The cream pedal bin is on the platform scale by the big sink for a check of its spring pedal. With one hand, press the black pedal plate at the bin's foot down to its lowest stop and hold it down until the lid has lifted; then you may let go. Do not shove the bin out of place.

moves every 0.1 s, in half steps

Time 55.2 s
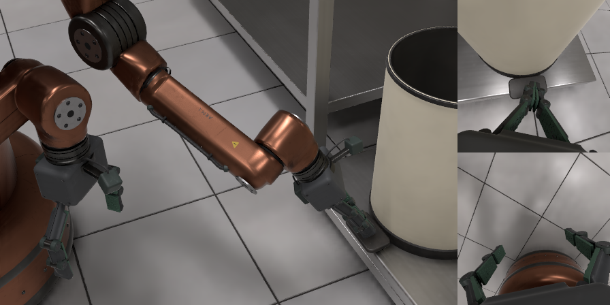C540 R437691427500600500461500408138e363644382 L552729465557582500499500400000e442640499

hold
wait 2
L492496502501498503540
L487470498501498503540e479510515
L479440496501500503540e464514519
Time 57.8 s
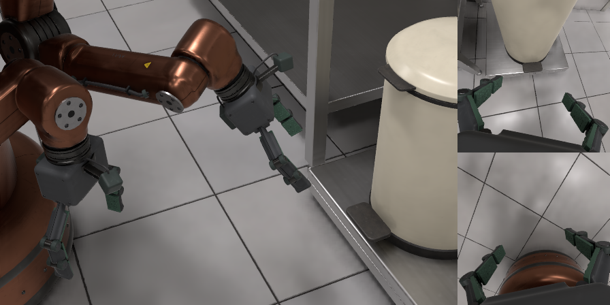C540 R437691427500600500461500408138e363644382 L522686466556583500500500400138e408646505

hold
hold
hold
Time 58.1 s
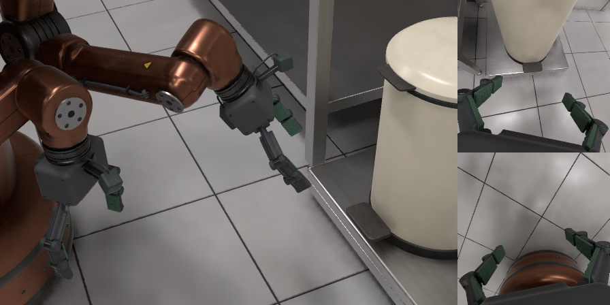C540 R437691427500600500461500408138e363644382 L522686466556583500500500400138e408646505

done
